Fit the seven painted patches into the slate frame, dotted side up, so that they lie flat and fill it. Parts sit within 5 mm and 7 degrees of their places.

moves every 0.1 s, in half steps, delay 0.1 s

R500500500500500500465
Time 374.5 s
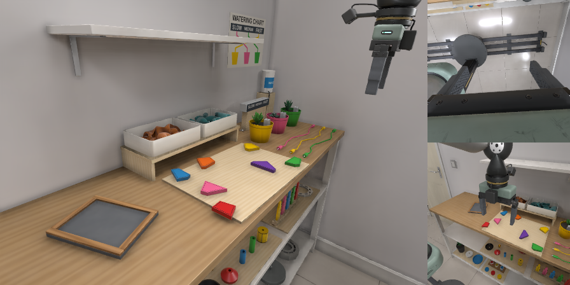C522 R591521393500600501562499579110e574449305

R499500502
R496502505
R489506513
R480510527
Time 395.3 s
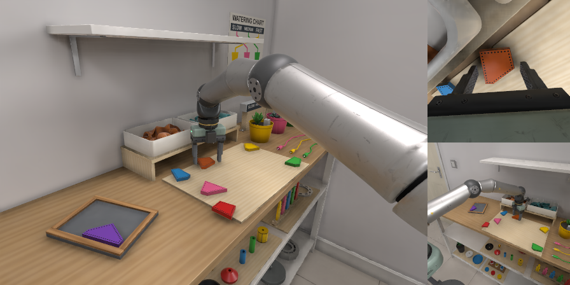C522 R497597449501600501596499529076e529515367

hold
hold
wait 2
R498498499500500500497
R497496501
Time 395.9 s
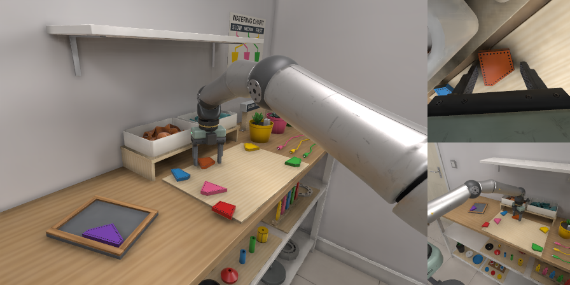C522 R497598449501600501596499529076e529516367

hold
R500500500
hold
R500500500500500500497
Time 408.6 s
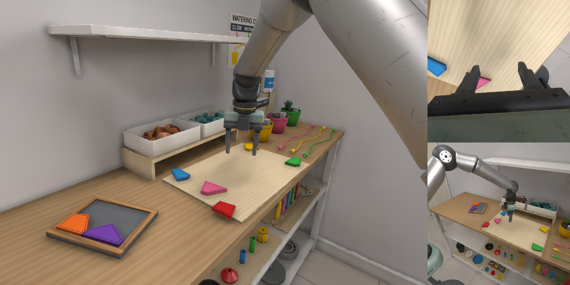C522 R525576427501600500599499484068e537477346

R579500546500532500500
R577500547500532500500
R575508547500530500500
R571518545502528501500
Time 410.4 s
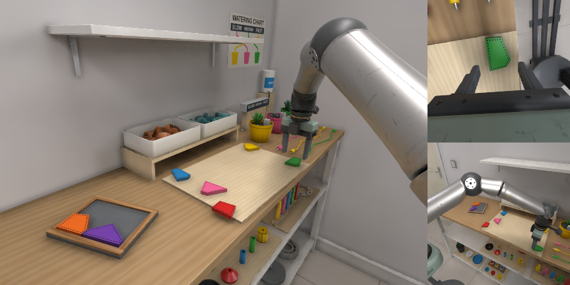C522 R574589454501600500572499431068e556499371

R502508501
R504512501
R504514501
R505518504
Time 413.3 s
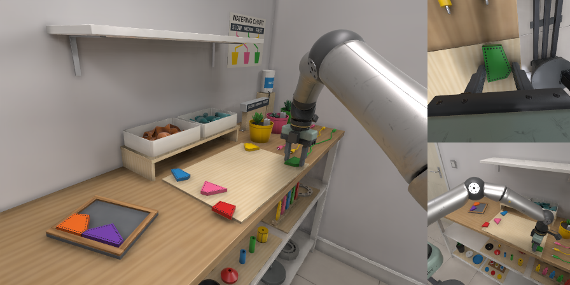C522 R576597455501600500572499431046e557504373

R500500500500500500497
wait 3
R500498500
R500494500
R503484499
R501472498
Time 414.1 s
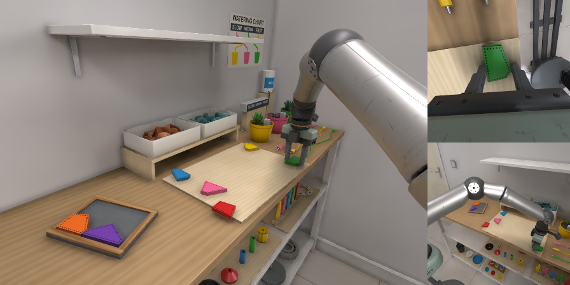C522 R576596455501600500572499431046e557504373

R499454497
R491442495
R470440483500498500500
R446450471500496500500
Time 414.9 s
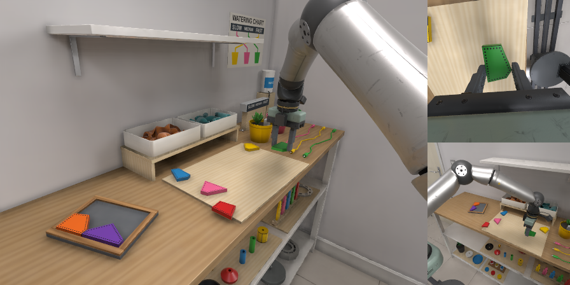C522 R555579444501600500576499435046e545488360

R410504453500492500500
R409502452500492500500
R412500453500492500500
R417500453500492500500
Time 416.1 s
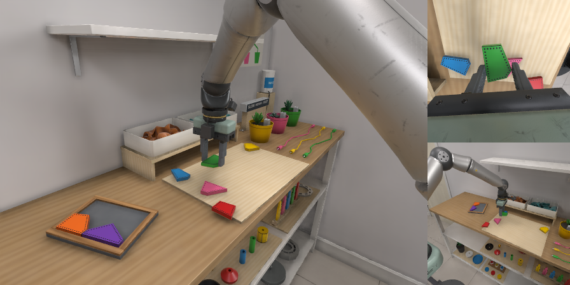C522 R497580413500600500587500451046e522479337

R416498456500492500500
R418498455500492500500
R418500455500492500500
R414502454500492500500
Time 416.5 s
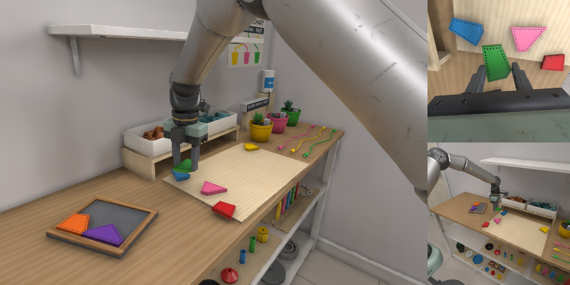C522 R481580404501600501590500455046e517480332

R415504452500492500500
R415504452500492500500
R417500453500492500500
R417496453499492502500e467524474
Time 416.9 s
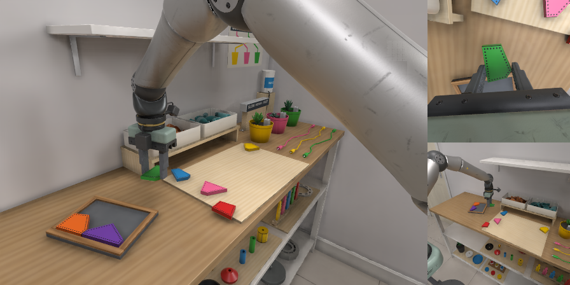C522 R459581392501600501592499462046e508485325

R414498456499492502500
R412504460500492500500
R418512462500492500500
R426524462500494500500
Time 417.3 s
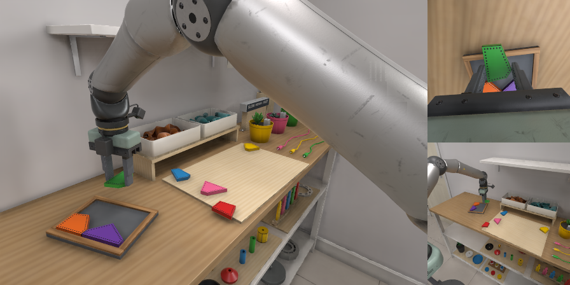C522 R443581384501600501594500467046e502490322

R441538469500494500500
R458544479
R475540487499498502500
R485530493
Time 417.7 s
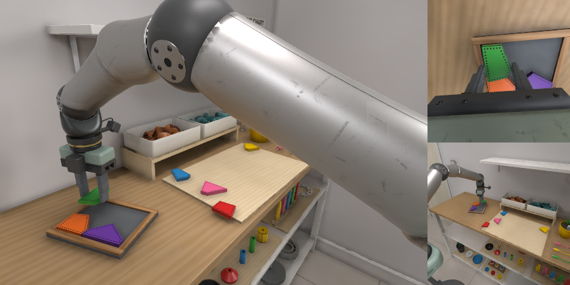C522 R431590378501600500596499470046e495501321

R492518497
R496508499
hold
hold
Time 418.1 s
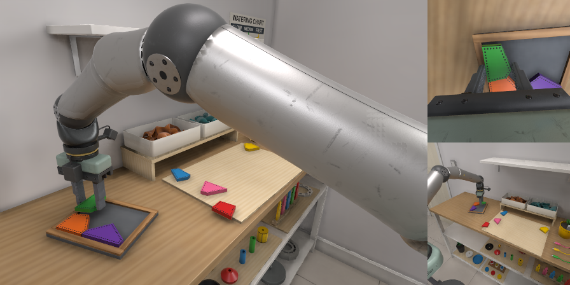C522 R430593377500600500596500471046e494503321

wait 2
R499502502
R497504501
R497506501
R497506501
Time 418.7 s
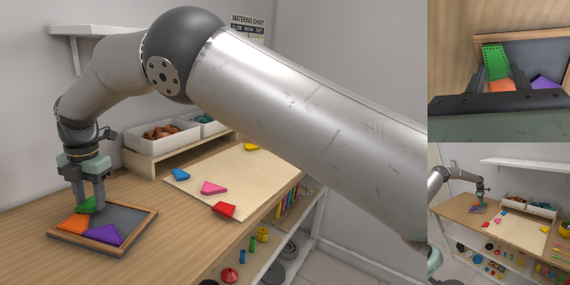C522 R429593377500600500596500471046e494503321

R498508499
R498508499
R500506500
R499506502
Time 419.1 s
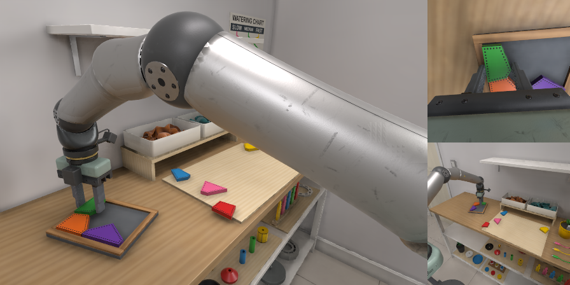C522 R429595377500600500596500471046e493505322

hold
R500504500
hold
hold
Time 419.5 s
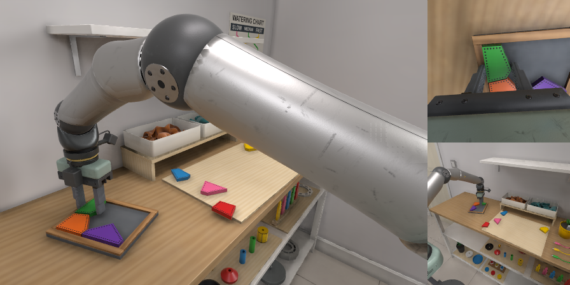C522 R429596377500600500596500471046e493505322

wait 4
R498500499
R497500501
hold
hold
hold
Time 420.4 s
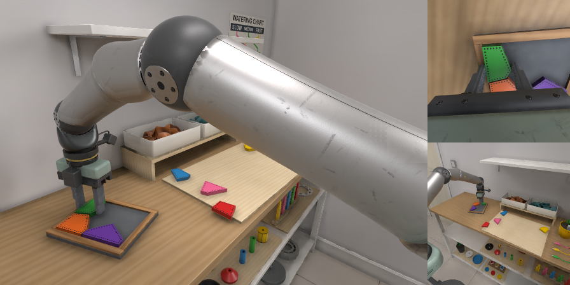C522 R429596378500600500596500471046e493506322

hold
R500500500500498500520
hold
hold
hold
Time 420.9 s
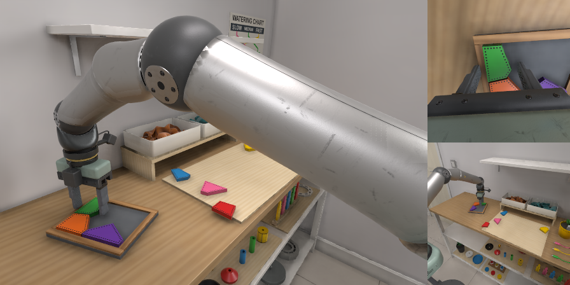C522 R429596378500600500596500472066e493506322

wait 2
R500498500
R500494500
R500484500
R500472500
R504454501
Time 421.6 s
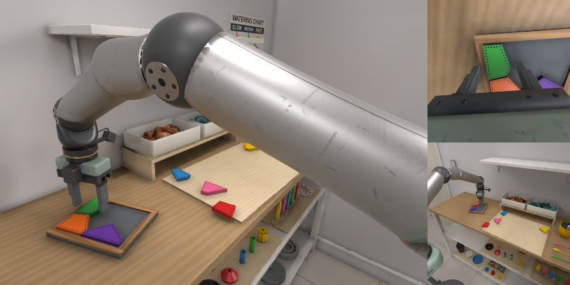C522 R429593378500600500596500472066e494504322

R513442505500496500500
R537450517500488500500
R559464533501478498500
R571482545501472498500
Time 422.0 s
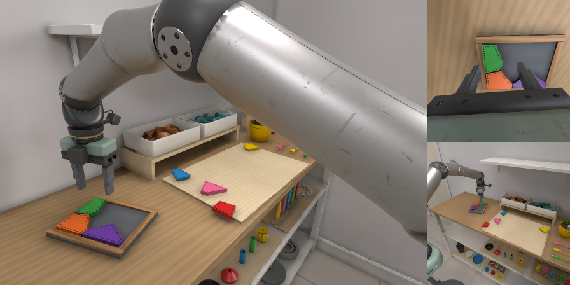C522 R436582382501600501598499481066e499495322

R577494547500470500500
R581498547500468500500
R582496545500468500500
R580496550500468500500
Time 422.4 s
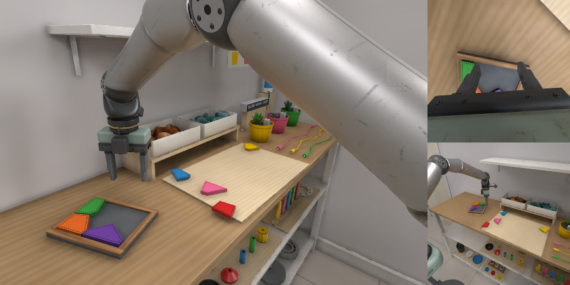C522 R452581391500600501600500502066e505489326

R576498557500470500500
R569504566501472498500
R560506571501472498500
R553508569498474499500
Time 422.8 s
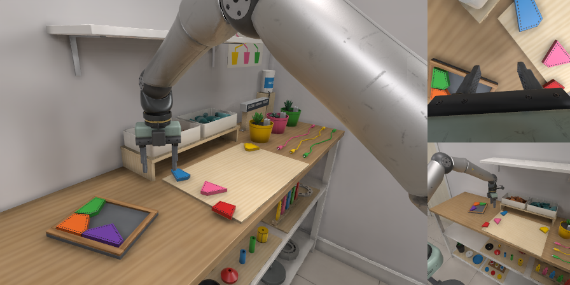C522 R469581407500600501596499528066e515486337

R548508565498478499500
R536520557500484500500
R527532545502490501500
R517534531
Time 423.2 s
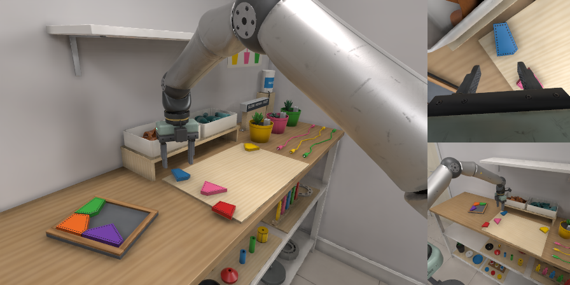C522 R477586419500600501592499540066e519492346

R509528518500498500500
R501516509
R501508504
hold
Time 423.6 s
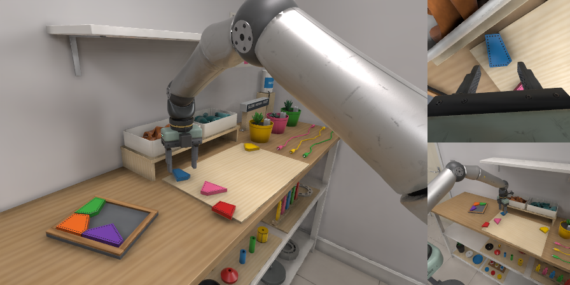C522 R479590422500600501591499541066e519495349

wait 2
R500500500
R500504500
R502508501
R501514503
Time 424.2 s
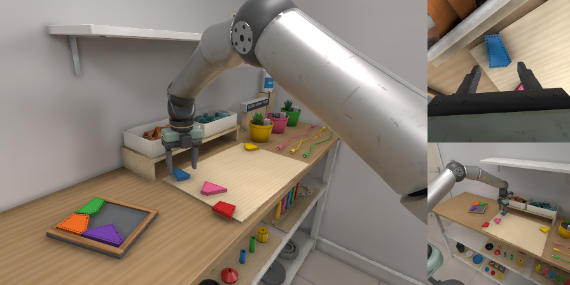C522 R479591422500600501591499541066e519495349

R503520503
R502522505
R502520505
R499516502
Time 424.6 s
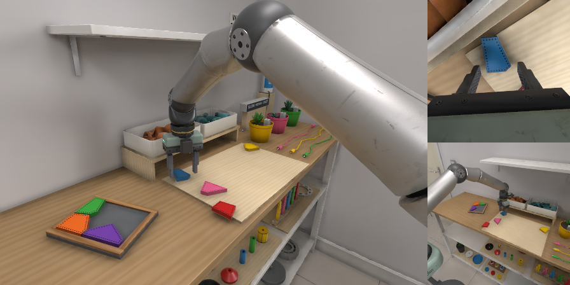C522 R479595423500600501591499541066e518498351

R498510499
hold
R500502500
hold
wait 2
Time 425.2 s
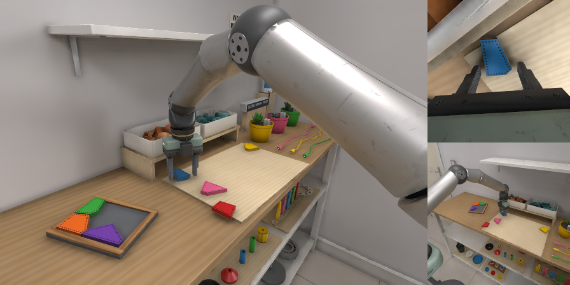C522 R479597423500600501591499541066e518498351

R500502500500500500497
hold
R499502502500500500497
hold
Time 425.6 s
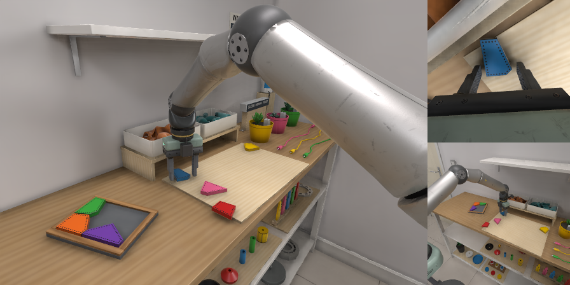C522 R479597423500600501591499541060e518499351

R500500500500500500497
hold
R500500500500500500497
hold
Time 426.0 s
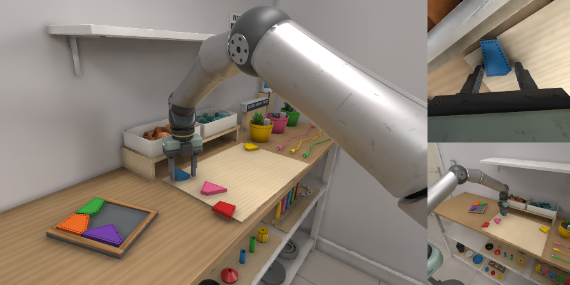C522 R479597423500600501591499541054e518499351

R500500500500500500497
hold
R500500500500500500497
hold
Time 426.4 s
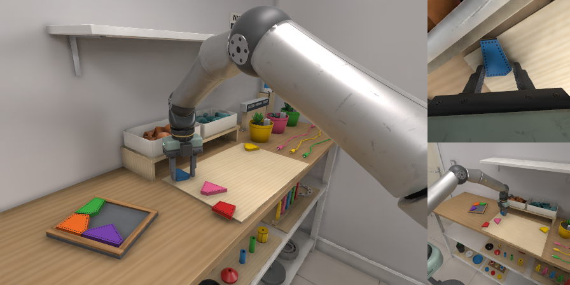C522 R479597423500600501591499541048e518499351

R500500500500500500497
hold
R500500500500500500497
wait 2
R500498500
R500496500
R501488498
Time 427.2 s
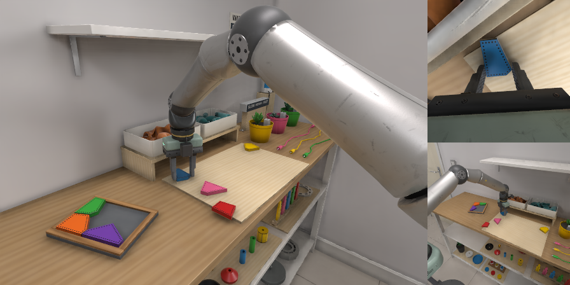C522 R479597423500600501591499541047e518498351

R501478498
R503462497
R504448495500502500500e502472482
R500442487500512500500
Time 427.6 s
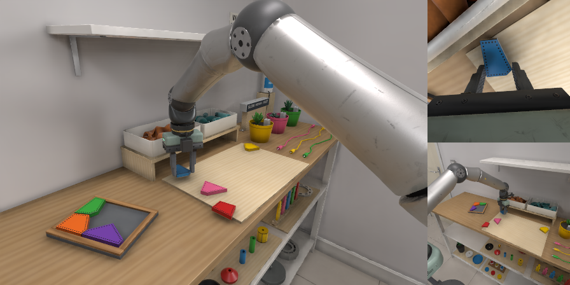C522 R479592423500600501591499541047e519496350

R494444479500522500500
R489464471500528500500
R486488466500534500500
R483500464500536500500
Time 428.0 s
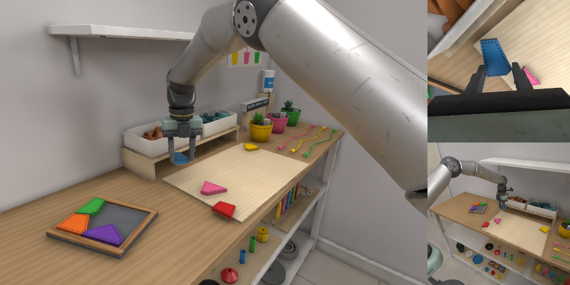C522 R478581417500600501597500524047e518488342

R484500465500536500500
R484498465498536499500
R483498464498534499500
R483500463500534500500
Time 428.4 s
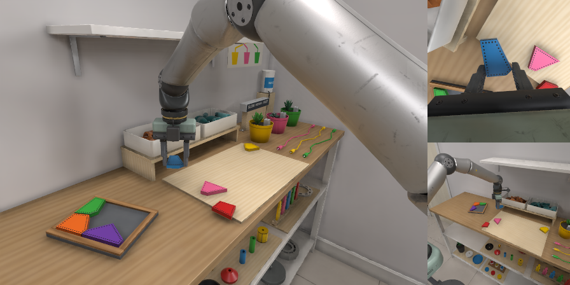C522 R475581409501600500600499496047e515485336

R483502463500536500500
R484500465500536500500
R483500464500536500500
R483500464500536500500
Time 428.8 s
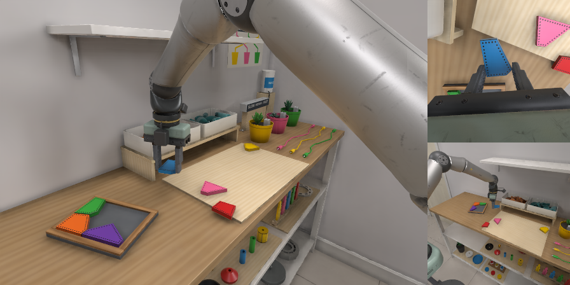C522 R471581401500600500595500468047e512483329

R484502465500534500500
R485502470500534500500
R484502471500536500500
R482502477500536500500
